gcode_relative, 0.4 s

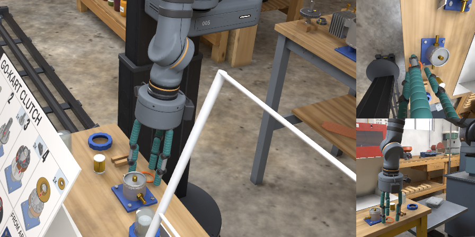R 428 -336 23, 0 -13 -99, 67 -74 10, 54. Camera 1233 -810 772, -70 47 -54, 51 85 8

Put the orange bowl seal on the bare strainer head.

G91 G1 X0.3 Y-0.6 Z-4.1
